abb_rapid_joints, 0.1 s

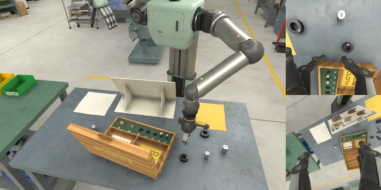R joints 168 32 -136 108 -84 59 52, 417 -249 608, 0 0 -100, 0 100 0, 126, tips 0 -75 145, 23 74 147, 0 74 147, -23 74 147. L joints 87 49 -117 94 -62 -3 -37, 508 317 102, -1 0 -100, 99 14 -1, 40, tips 0 30 145, 23 -102 129, 0 -28 147, -23 -102 129. Torso joints 911. Base. Camera 1169 538 919, -64 -47 -61, -55 83 -7
T_ROB_R: MoveAbsJ [168.4,32.0,-136.1,108.2,-83.7,58.9,51.9], vmax, fine, tool0;
T_ROB_R: g_MoveTo 126.1;
T_ROB_R: Set_thumb [0.0,-75.3,145.1];
T_ROB_R: Set_index [23.0,73.6,146.7];
T_ROB_R: Set_middle [0.0,73.6,146.7];
T_ROB_R: Set_ring [-23.0,73.6,146.7];
T_ROB_L: MoveAbsJ [87.2,48.5,-116.6,93.7,-61.8,-3.0,-37.3], vmax, fine, tool0;
T_ROB_L: g_MoveTo 40.1;
T_ROB_L: Set_thumb [0.0,29.6,145.0];
T_ROB_L: Set_index [23.0,-102.4,129.3];
T_ROB_L: Set_middle [0.0,-28.2,147.1];
T_ROB_L: Set_ring [-23.0,-102.4,129.0];
Set_torso [911.0];
Set_base [0.0,0.0,0.0];

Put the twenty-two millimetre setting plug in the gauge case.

T_ROB_R: MoveAbsJ [168.4,31.9,-136.1,108.2,-83.7,58.9,51.9], vmax, fine, tool0;
T_ROB_L: MoveAbsJ [87.6,53.4,-117.3,91.9,-61.1,-2.2,-43.7], vmax, fine, tool0;
T_ROB_L: g_MoveTo 42.5;
T_ROB_L: Set_thumb [0.0,30.8,145.0];
T_ROB_L: Set_index [23.0,-102.0,129.6];
T_ROB_L: Set_middle [0.0,-29.0,147.1];
T_ROB_L: Set_ring [-23.0,-102.3,129.2];
Set_base [0.1,-0.1,0.0];
